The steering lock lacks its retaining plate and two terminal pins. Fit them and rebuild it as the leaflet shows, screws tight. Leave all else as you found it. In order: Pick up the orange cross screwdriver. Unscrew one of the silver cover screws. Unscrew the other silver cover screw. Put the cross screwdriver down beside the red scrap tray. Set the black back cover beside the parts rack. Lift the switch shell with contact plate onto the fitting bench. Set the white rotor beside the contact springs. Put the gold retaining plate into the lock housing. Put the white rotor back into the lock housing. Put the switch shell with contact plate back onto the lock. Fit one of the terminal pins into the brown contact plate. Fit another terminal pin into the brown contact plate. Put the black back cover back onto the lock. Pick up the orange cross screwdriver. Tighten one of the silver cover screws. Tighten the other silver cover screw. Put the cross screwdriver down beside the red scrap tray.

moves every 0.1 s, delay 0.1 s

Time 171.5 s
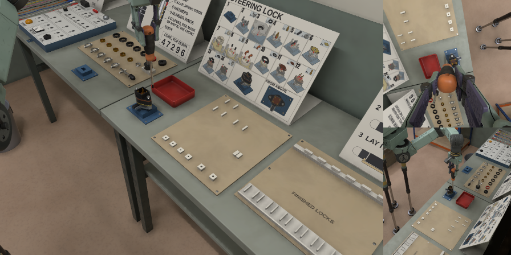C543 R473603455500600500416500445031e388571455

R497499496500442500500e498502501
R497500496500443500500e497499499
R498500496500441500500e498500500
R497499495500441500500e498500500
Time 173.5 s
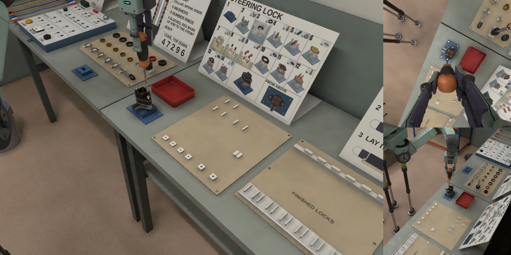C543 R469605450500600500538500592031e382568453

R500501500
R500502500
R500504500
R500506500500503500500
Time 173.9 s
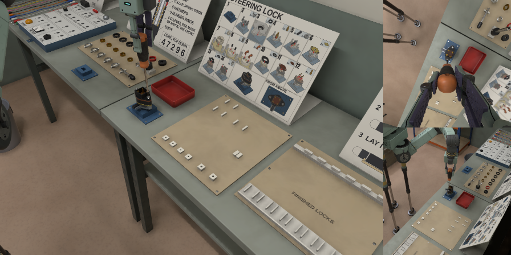C543 R469606450500600500538500592031e382568453

R500504501500523500500
R501502501500544500500e507521513
R501501500500553500500
R501501500500555500500
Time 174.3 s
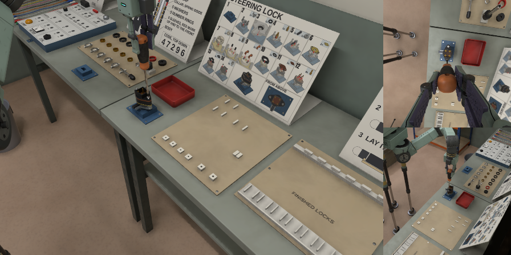C543 R469607450500600500573500568031e383573456

R501501500500556500500
R501501500500555500500e506513506
R501501500500555500500e503505502
R501501499500555500500e501500500
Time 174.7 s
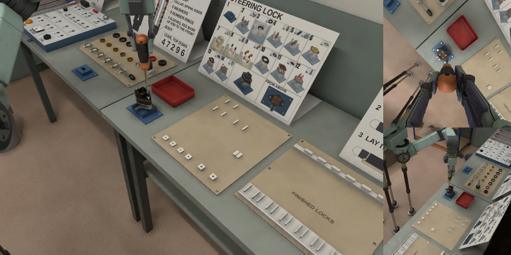C543 R470607450500600500600500492031e387581460

R501501499500555500500e500498499
R501501499500555500500e501500500
R500501500499556500500e501502501
R500501500499555501500e501502501
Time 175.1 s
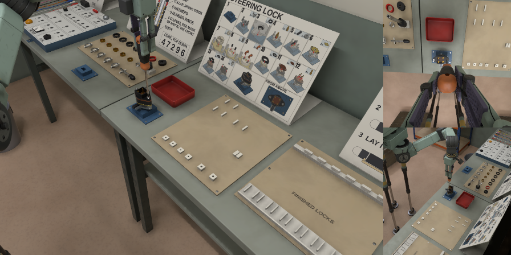C543 R470607450500600501562500422031e387581460

R499501499500555501500e499500500
R499501499500555500500e500500500
R499501500500556501500e499498499
R499501500500556501500e499497499
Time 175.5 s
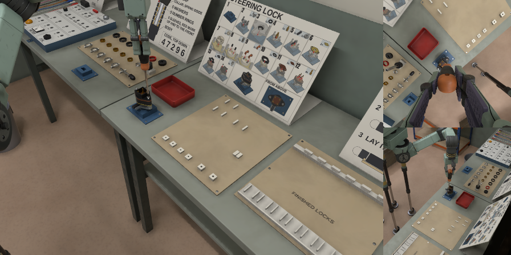C543 R470607450501600500485500401031e387581460

R499501500500555501500e501500500
R499501500500554501500e501501500
R500501501501555501500e502503501
R500501501501556500500e500499500
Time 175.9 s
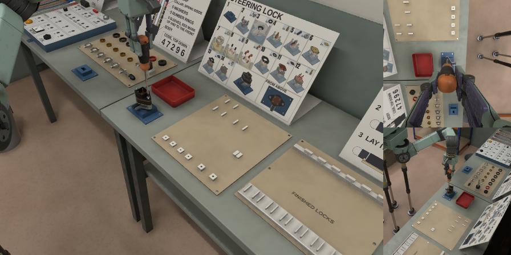C543 R470607450500600500417500444031e387581460

R500501501500555500500e500499500
R500501500501555500500e499498499
R500501500501554500500e499497498
R500501500501554500500e500501500
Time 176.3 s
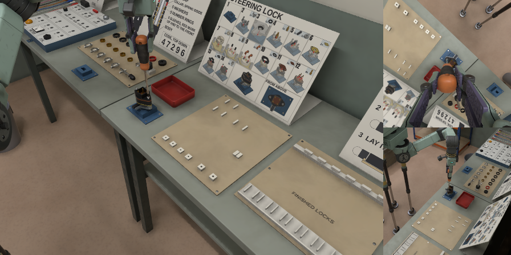C543 R469607450500600500403500523031e387581460

R500501501500555500500e500502501
R501501501500556500500e501503502
R501501500500555500500
R501501500501551500500e501505502
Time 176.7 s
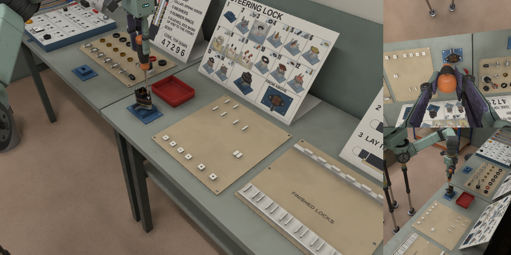C543 R469607450500600500451500587031e387581460

R500501500500533499500e497496498
R500501500500511499500
hold
hold
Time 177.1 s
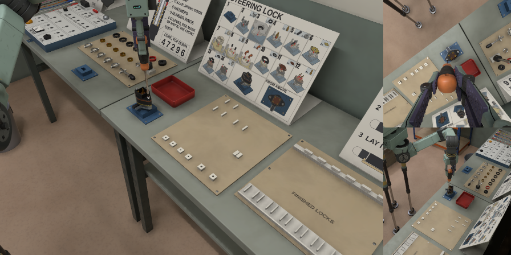C543 R469607450500600500488500599031e387582461

R501498500
R501496500500496500500
R500495500500475500500
R499497500500453499500
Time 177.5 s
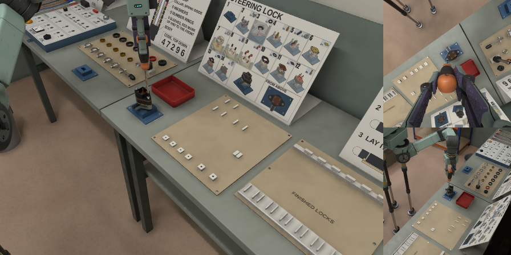C543 R470606450500600500482500598031e388581460

R499499500500443499500e489476488
R500500500500443500500e492478488
R501499500500443500500e497489494
R500499500500441499500e499497498
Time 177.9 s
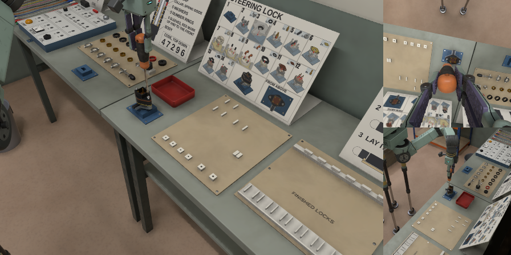C543 R470606450500600500415500553031e384573456

R500500500500441500500e499498499
R500500500500441500500e500500500
R501499500500442500500e501502501
R500500500500441500500e500501500
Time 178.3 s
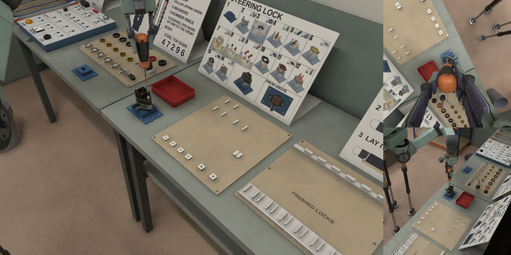C543 R470606450500600500405500469031e383571455

R500500500500441500500e500500500
R500500500500442500500e500503502
R500500500500441500500e500503502
R500500500500441500500e499498499
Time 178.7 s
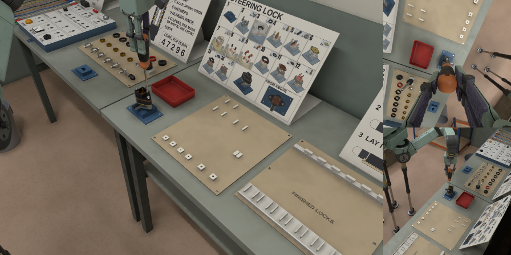C543 R470606450500600500463500407031e384572456

R500499500500441500500e499498499
R500499500500441500500e499499499
R500500500500441500500e499499499
R500500500500442500500e500502501
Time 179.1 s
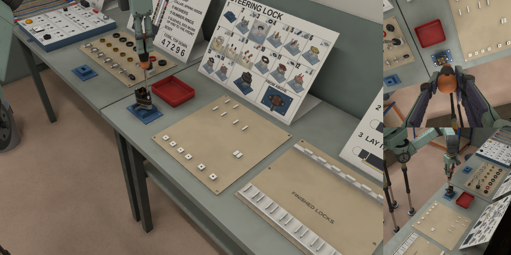C543 R470606450500600500548500412031e384572455

R500500500500441500500e500503502
R500500500500442500500e500500500
R500500500500443500500e500501500
R500500500500445500500e498496497
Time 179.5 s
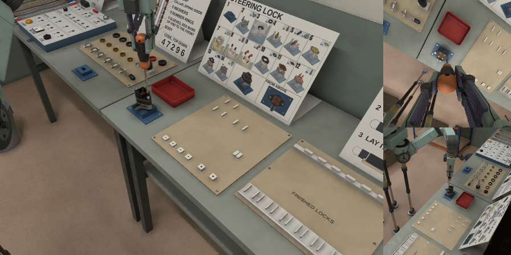C543 R470606450500600500598500480031e384572456

R500500500500465500500
R499499500500487500500
hold
hold
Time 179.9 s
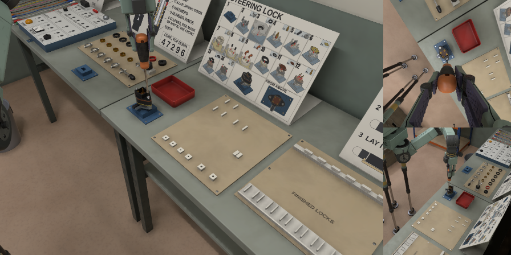C543 R469606450500600500597500522031e383570454

hold
R501500501
R501503501
R500505501500504500500
R500504500500524500500
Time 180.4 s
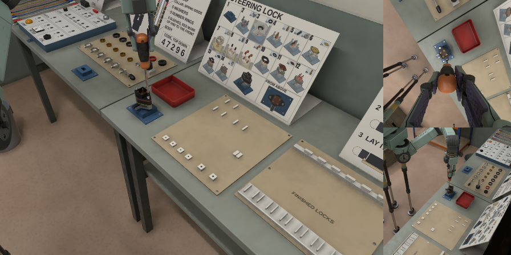C543 R470606450500600500598500522031e383571455

R501501500500546500500
R501501499500557500500
R500501500500560500500
R500501500500560500500e505514507
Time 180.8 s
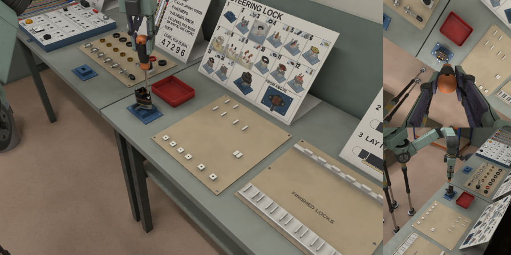C543 R470607450500600500594500467031e385577458

R500501500500558500500e503506503
R500501499500559500500e500502501
R500501499500560500500e499500500
R500501500500559500500e501502501
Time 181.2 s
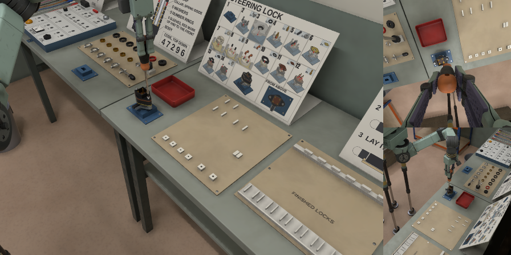C543 R470607450500600500534500406031e387581460

R500501500500560500500e500500500
R500501500500560500500e499498499
R500501500500559500500e499498499
R500501500500559500500e499499499
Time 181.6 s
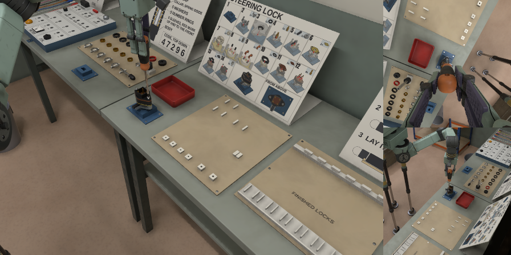C543 R470607450500600500459500409031e387581460

R500501501500559500500e501503501
R500501501500559500500e500501501
R500501501501558500500e500501501
R500501500501558500500e499501500
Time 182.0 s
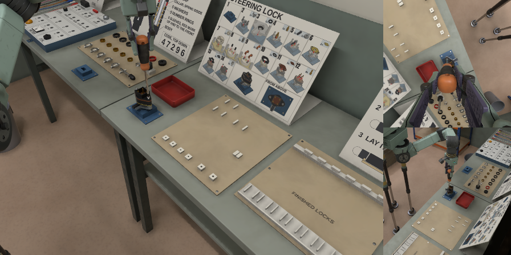C543 R470607450500600499401500485031e387581460

R500501500501560500500e498497498
R500501500500560500500e499499500
R500501500500558500500e499500500
R501501500500559500500e503507503
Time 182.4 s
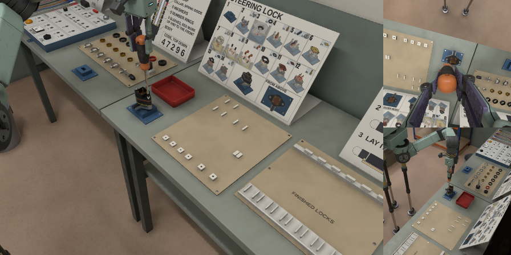C543 R470607450500600500425500566031e387581460

R501501500500556500500
R501498500500535500500
R500496500500509499500
R500495500500477499500
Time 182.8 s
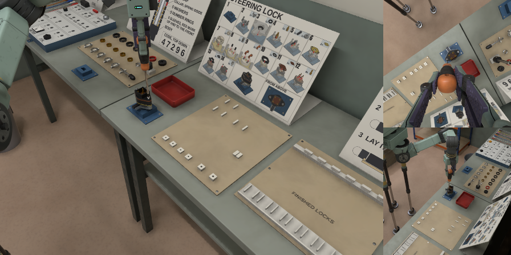C543 R470607450499600500488500599031e389585462

R499497500500454500500e491481492
R499499500500444500500
R500500500500441500500
R500499500500440500500e493482491
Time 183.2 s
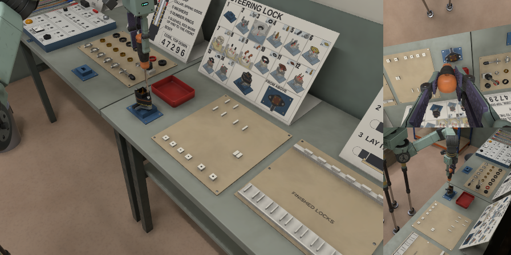C543 R470606450500600500439500579031e386578459

R500499500500442500500
R500500500500442499500e496491494
R500500500500441499500e499499499
R500500500500441500500e500500500
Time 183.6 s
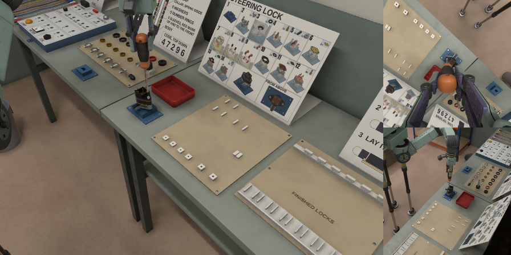C543 R470606450500600500400500503031e384572455

R500500500500442500500e501500500
R500500500500442500500e501503502
R500499500500442500500e501501501
R501499500500442500500e500499499
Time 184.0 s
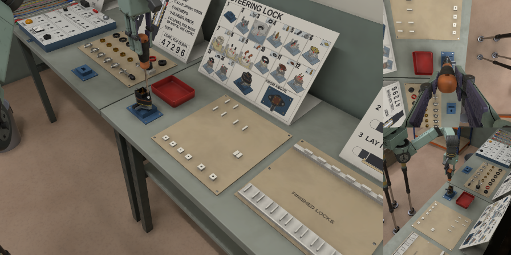C543 R470606450500600500434500425031e384572456

R501500500500442500500e499499499
R500500500500442500500e498498499
R499500500500442500500e499500500
R500500500500442500500e500503502
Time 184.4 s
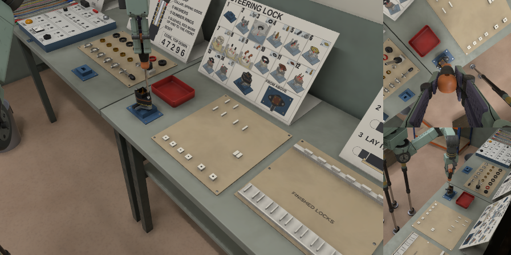C543 R470606450500600500516500401031e384571455

R500500500500441500500e500501501
R500500500500442500500e499499499
R500500500500441500500e499498498
R500499500500440500500e500501500
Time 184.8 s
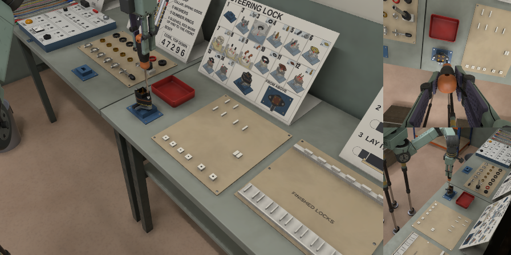C543 R470606450500600500585500447031e384572455

R500499500500445500500e500501501
R500500500500466500500
R500500500500487500500e499500500
hold
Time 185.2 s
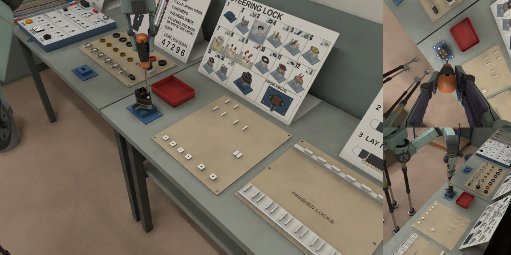C543 R470606450500600500598500518031e384571455

R500500500500500500500
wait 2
R499500500
R499503500
R500505500500504500500
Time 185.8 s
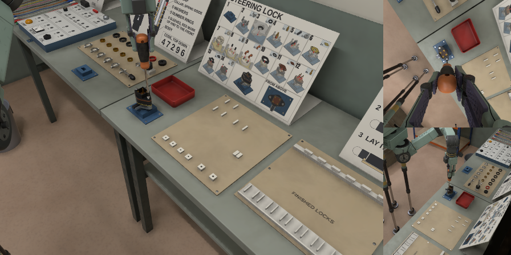C543 R470606450500600500598500520031e383572455

R501504500500524500500
R501501500500546500500
R500501500500556500500
R500501500500558500500e506517508
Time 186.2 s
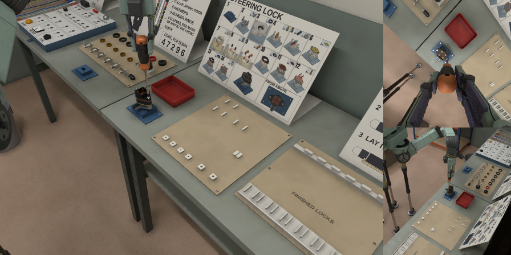C543 R470607450500600500599500484031e385576458

R500501500500560500500e505512506
R501501500500559500500e501502501
R500501500500558500500e501502501
R500501500500559500500e500501500
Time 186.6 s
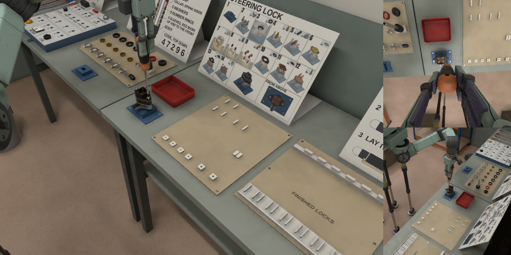C543 R470607450500600500561500421031e387581460

R500501500500560500500e498497499
R500501500500558500500e500500500
R500501500500559500500e499498499
R500501500500559500500e500501500
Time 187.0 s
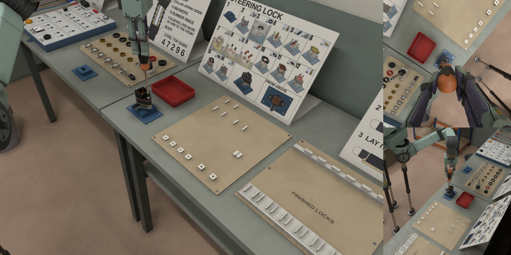C543 R470607450500600500468500405031e387581460

R500501500500560500500e500502501
R500501500500559500500e500500500
R500501500500559500500e501502501
R500501500500558500500e499500500
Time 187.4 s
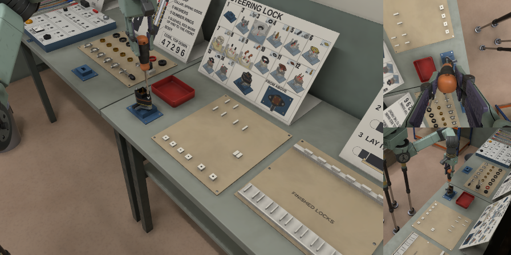C543 R470607450500600500406500465031e387581460

R500501500500559500500e499498499
R500501500500558500500e499500500
R500501500500559500500e499500500
R500501500500558500500e501502501
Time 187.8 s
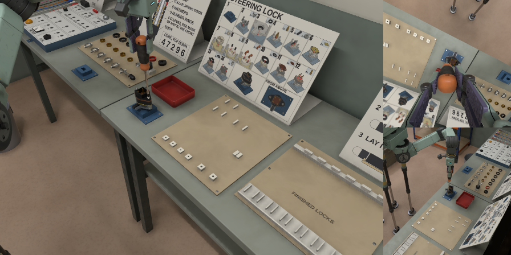C543 R469607450500600500413500550031e387581460

R500501500500560500500
R500501501500555500500e502505502
R501498501500535500500
R500496500500508500500
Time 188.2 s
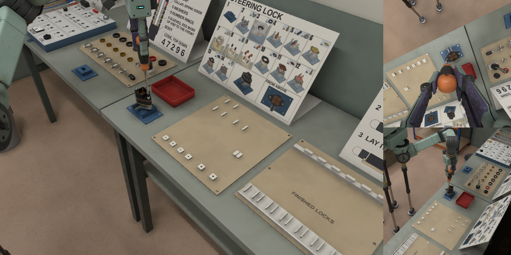C543 R469607450500600500480500598031e388583461

R500496499500478500500
R500497500500454500500e491478490
R500498500500443500500e491480490
R500499500500441500500
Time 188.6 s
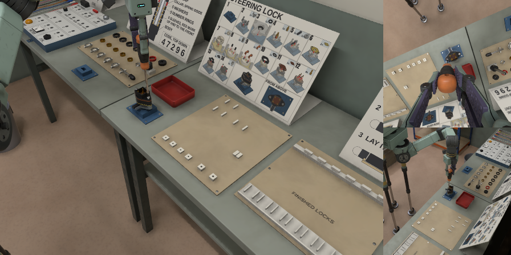C543 R470606450500600500458500591031e386578459

R500500500500441500500
R500500500500441500500e495489494
R500499499500442499500e500501501
R500500500500442500500e500503502
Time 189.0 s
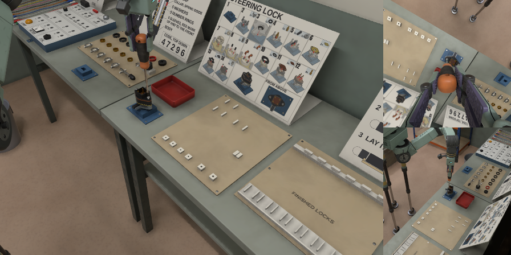C543 R470606450500600500403500525031e383571455

R500500500500441500500e501500500
R501499500500441500500e501502501
R501500500500442500500e501502501
R500500500500442500500e500498499
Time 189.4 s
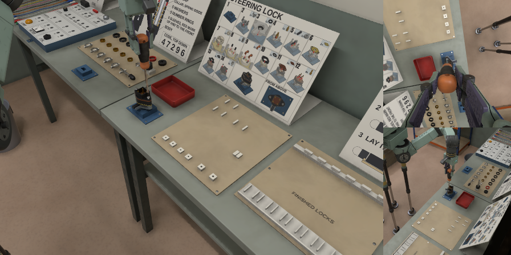C543 R470606450500600500419500442031e384572456

R500500500500441500500e499499500
R500500500500441500500e499499500
R500500501500442500500e500499499
R500500501500441500500e500502501
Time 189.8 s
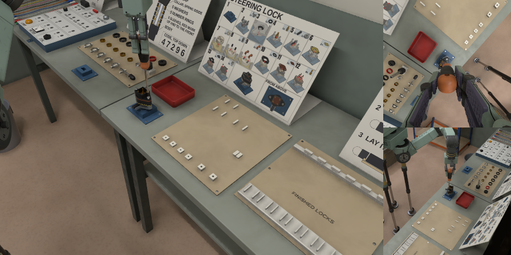C543 R470606450500600500492500400031e384572456

R500499500500442500500e500503501
R500500500500441500500e499499499
R500500500500441500500e499499499
R499499500500442500500e499498499
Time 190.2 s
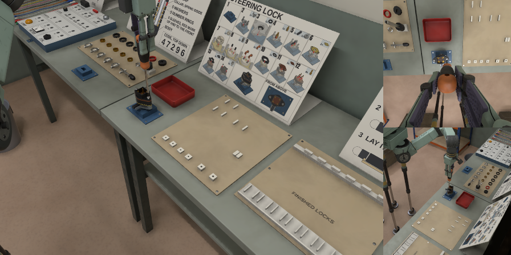C543 R470606450500600500572500430031e384572455

R499500500500442500500e500502502
R500500500500444500500e500499500
R500500500500464500500
hold
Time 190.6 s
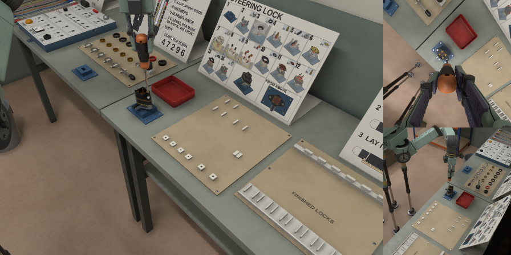C543 R470606450500600500600500508031e383572456

hold
hold
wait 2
R500503500
R500505500500503500500
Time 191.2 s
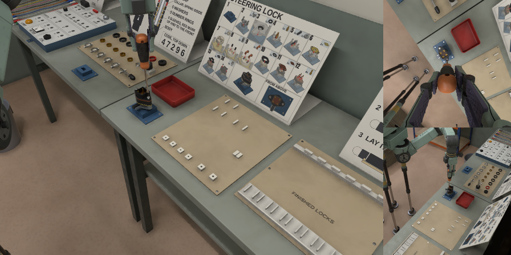C543 R470606450500600500598500519031e383571455

R500504500500524500500
R500502500500546500500
R501501500500557500500
R501501500500559500500
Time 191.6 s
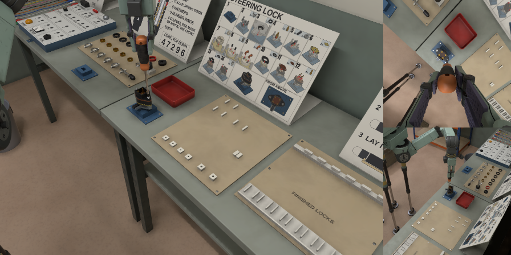C543 R470607450500600500599500485031e384575457

R500501500500559500500e505513506
R500501500500559500500e501502501
R500501500500558500500e501502501
R500501500500559500500e500500500
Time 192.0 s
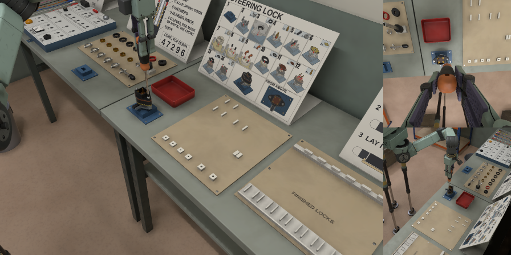C543 R470607450500600500552500414031e387581460

R500501500500559500500e501502501
R500501499500558500500e500500500
R500501499500559500500e500500500
R500501500500558500500e500501500
